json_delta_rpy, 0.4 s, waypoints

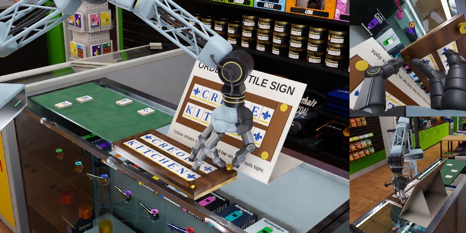R 880 -72 54, -1 0 -100, -98 -17 1, 17, tips 0 -22 176, 30 100 173, 0 18 178, -30 101 173. Camera 817 -1239 678, -7 92 -39, 100 8 1

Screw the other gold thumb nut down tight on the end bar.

{"arm": {"position": {"x": 0.0, "y": -1.2, "z": 1.3}, "rotation": {"roll": 0.0, "pitch": 0.4, "yaw": 23.5}, "grip": 0.12, "thumb": {"thumb_x": 0.0, "thumb_y": -1.6, "thumb_z": 0.0}, "index": {"index_x": 0.0, "index_y": -4.0, "index_z": 1.7}, "middle": {"middle_x": 0.0, "middle_y": 1.0, "middle_z": 0.0}, "ring": {"ring_x": 0.0, "ring_y": -5.1, "ring_z": 2.4}}}
